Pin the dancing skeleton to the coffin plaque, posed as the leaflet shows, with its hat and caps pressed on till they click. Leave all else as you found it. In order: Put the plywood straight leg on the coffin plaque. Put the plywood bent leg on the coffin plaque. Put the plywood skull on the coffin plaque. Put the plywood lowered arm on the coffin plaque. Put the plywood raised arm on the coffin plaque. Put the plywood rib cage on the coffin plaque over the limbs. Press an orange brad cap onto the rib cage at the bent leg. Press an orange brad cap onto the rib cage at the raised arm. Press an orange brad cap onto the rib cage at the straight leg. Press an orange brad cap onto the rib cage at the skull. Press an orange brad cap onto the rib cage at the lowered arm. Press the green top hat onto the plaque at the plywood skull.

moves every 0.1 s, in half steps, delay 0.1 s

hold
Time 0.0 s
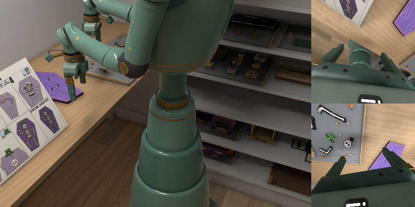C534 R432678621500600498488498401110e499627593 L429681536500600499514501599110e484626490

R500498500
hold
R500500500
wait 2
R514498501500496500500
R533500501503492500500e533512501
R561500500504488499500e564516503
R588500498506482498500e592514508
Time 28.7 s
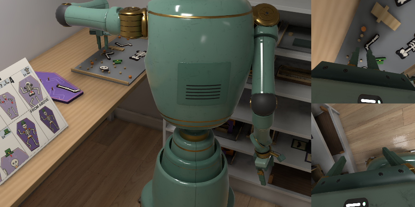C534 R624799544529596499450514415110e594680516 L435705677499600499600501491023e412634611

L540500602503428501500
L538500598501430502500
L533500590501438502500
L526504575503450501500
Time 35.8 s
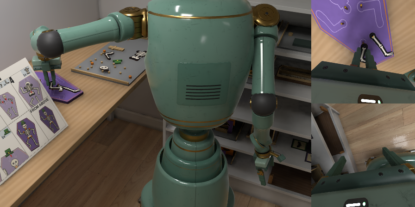C534 R624799544529596499450514415110e594680516 L387706587500600499599500511015e415627525

L499516503
L499508503
hold
hold
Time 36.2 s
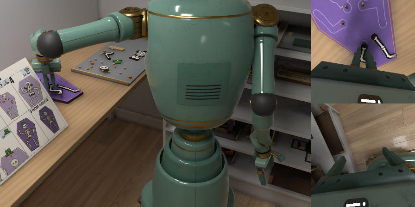C534 R624799544529596499450514415110e594680516 L387709587500600499599500511015e414628526

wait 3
L500502500
L501506502501500502500
L501508502
L503508501
L500508500e500510500
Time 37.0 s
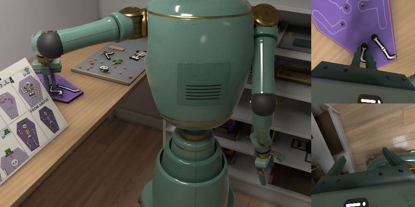C534 R624799544529596499450514415110e594680516 L387710588499600500599501511015e414629526

L500508500
L500510500
L500510500
L500508500
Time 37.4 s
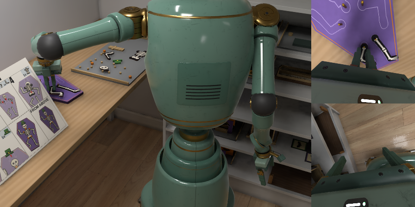C534 R624799544529596499450514415110e594680516 L387712588499600500599501511015e414630526

L500510500
L500508500
hold
L500500500500500500515
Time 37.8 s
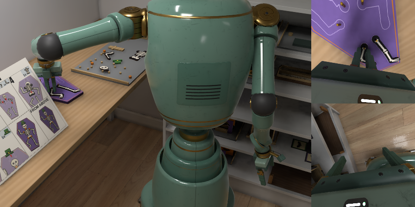C534 R624799544529596499450514415110e594680516 L387714588499600500599501511015e414631527

L500500500500500500508
hold
L502498499
hold
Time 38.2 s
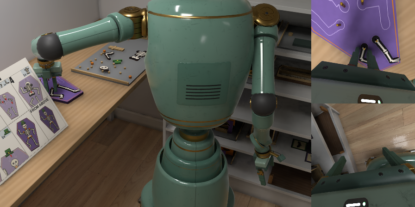C534 R624799544529596499450514415110e594680516 L387714588499600500599501511023e413631527

hold
hold
L500488500
L498476501
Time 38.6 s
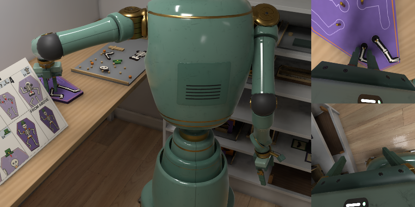C534 R624799544529596499450514415110e594680516 L387714588499600500599501511023e414630527

L503462505e502490496
L510454513500498500510e500486500
L526466525498496501500e493484511
L545482539495492503500e483484526
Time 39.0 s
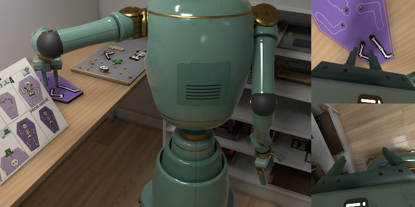C534 R624799544529596499450514415110e594680516 L388705590499600500599501512033e414628526

L566492559494488506500e473488545
L583494573494486506500e465488564
L589496580493484504500e459496586
L590498582493482504500
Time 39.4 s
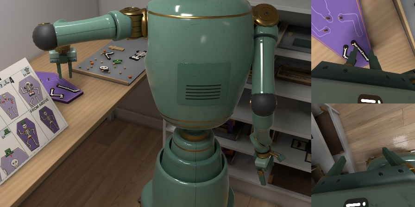C534 R624799544529596499450514415110e594680516 L403704602495600495598506521033e409625534

L592500585493482504500
L595500586493482504500
L596500588491482505500
L595500586491482505500
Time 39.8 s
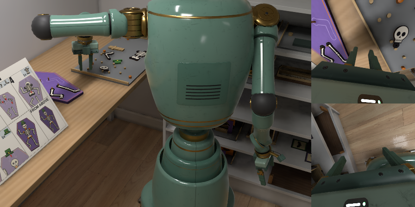C534 R624799544529596499450514415110e594680516 L423704620492599488594511533033e401626559

L581498574495486503500
L563500558497488502500
L542508538497490502500
L527518524e510504545
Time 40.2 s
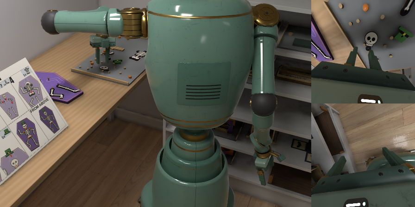C534 R624799544529596499450514415110e594680516 L439704635491598483590515542033e402632585

L512522509e505500520
L504520502
L499514498
L499508498
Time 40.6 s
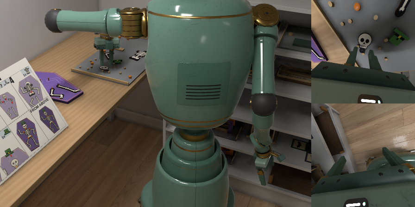C534 R624799544529596499450514415110e594680516 L441709637491598482589516543033e403633591

hold
hold
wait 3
L499502498
L499506498
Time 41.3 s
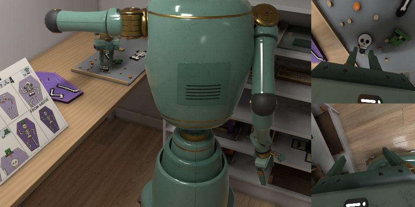C534 R624799544529596499450514415110e594680516 L441709637491598482589516543033e403633591

L498510497
L498510497
L500510496500498500500
L500512496
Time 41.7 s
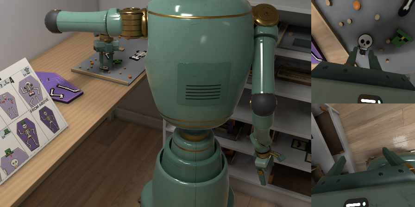C534 R624799544529596499450514415110e594680516 L441711636491598482589516542033e403634591

L500512496
L498510497
L499508498
hold
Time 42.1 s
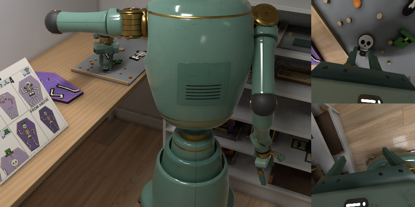C534 R624799544529596499450514415110e594680516 L440714635491598482589516543033e403634591

hold
L500500500500500500467
hold
hold
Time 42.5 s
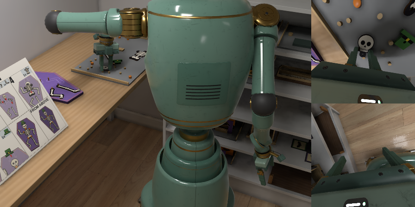C534 R624799544529596499450514415110e594680516 L440714635491598482589516543025e403635591

hold
hold
L500496500
L500492500
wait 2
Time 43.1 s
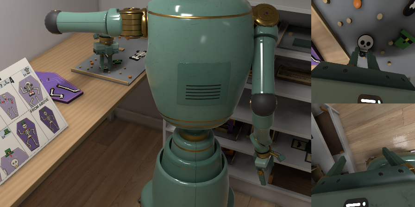C534 R624799544529596499450514415110e594680516 L440713636491598482589516543025e403634591

hold
L500488500
L497474499
L490462494502498499500
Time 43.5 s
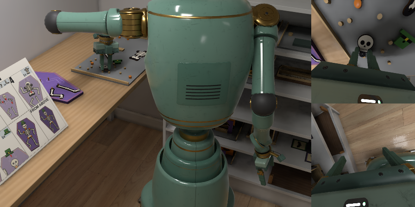C534 R624799544529596499450514415110e594680516 L440712636491598482589516543025e403634591

L481458490502496499500
L458468483502492499500
L433484476503486498500
L410494466507482496500
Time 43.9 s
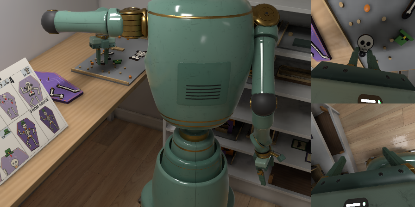C534 R624799544529596499450514415110e594680516 L435705634492598483587515546025e401631584

L392498460509478495500
L383498456510476497500
L379498456508476498500
L379498456509476500500e509490431
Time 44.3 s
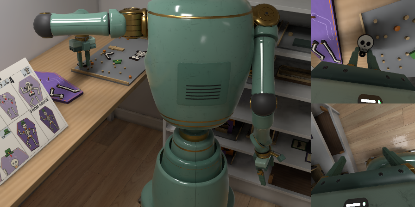C534 R624799544529596499450514415110e594680516 L414704626498599488580509560025e400627565

L382500454509476500500e510496441
L384498453511476499500e510500453
L385498455509476500500e507504468
L397498464509480500500
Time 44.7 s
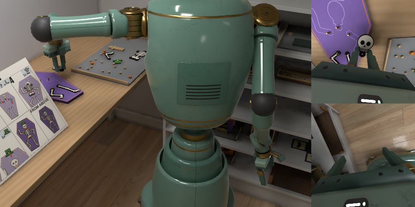C534 R624799544529596499450514415110e594680516 L389704617502600495568503573025e402626552

L414500471507484501500
L441504481504488502500
L465510490502492503500
L485518497501496502500
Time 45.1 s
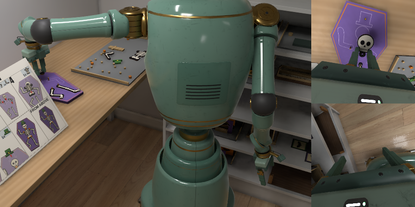C534 R624799544529596499450514415110e594680516 L370704610503600500558498581025e403626550

L496520500
L498516501
L499508503
hold
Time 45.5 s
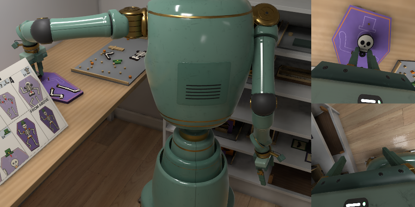C534 R624799544529596499450514415110e594680516 L368708610502600501557498582025e402627552

hold
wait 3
L500502500
L499506498
L497510499
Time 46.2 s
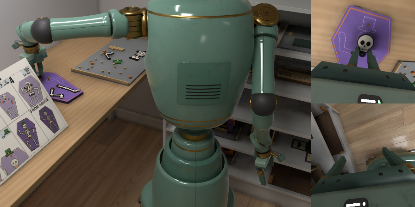C534 R624799544529596499450514415110e594680516 L368708610502600501557498582025e402627552

L498510501
L498510501
L500510500
L500512500
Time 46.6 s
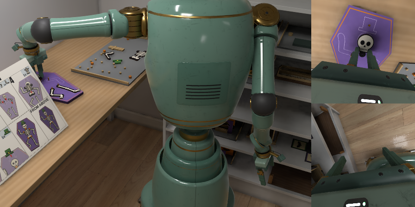C534 R624799544529596499450514415110e594680516 L367711610502600501557498582025e402627553

L500510500
L500510500
L500510500
L499508498
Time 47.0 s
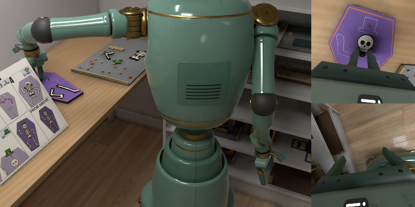C534 R624799544529596499450514415110e594680516 L367713610502600501557498582025e402627554

hold
L500500500500500500515
L500498500500500500508
hold
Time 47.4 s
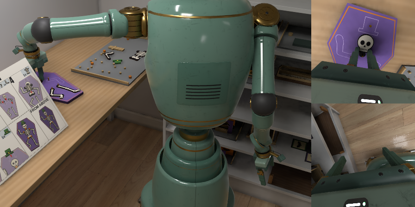C534 R624799544529596499450514415110e594680516 L367714610502600501557498582036e402628555

hold
hold
L500500500
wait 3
L500490500
L501478502
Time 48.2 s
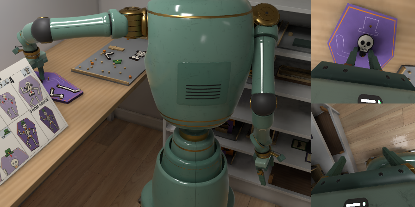C534 R624799544529596499450514415110e594680516 L367714610502600501557498582033e402628555

L505462504
L512452509501502502490e503500485
L526460522499504503500e503500489
L543474535499508505500e499500503
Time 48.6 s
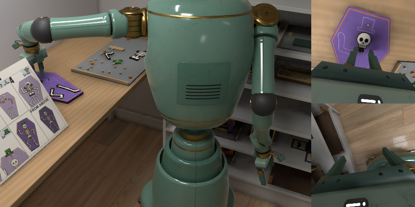C534 R624799544529596499450514415110e594680516 L368707611501600501557498582024e402627552

L563490554498510508500
L579500566497512511500
L591502575498516513500
L595502575498516513500
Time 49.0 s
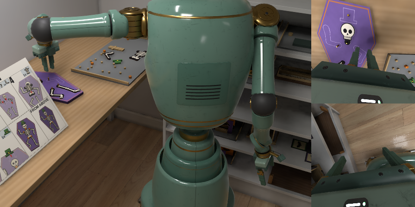C534 R624799544529596499450514415110e594680516 L380704622495600500563503578023e402626555

L597500574498516513500
L595498575498516513500
L595498575498516513500
L595500575500514512500
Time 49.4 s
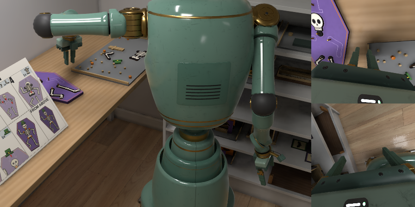C534 R624799544529596499450514415110e594680516 L401704637485599499571511570023e400628569

L591500575501514513500
L589500576501516513500e520512604
L590500578501516513500
L587496577501516513500
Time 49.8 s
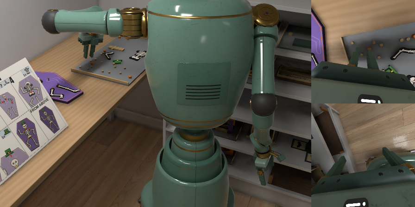C534 R624799544529596499450514415110e594680516 L420705653476597501577519562023e403632589

L579498566501514511500
L565496553502510508500
L546500536501506506500
L528506521500504504500
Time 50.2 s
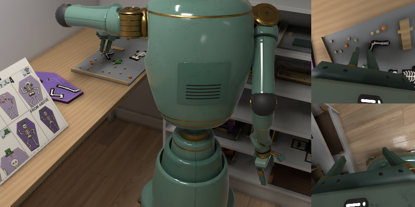C534 R624799544529596499450514415110e594680516 L437704668468595504580525554023e411634609

L512516509501504502500
L503520501
L499514498
L499506498
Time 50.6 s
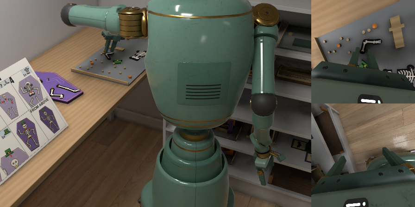C534 R624799544529596499450514415110e594680516 L440707670466594505581526552023e414636613

hold
hold
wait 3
L500502500
L500506500
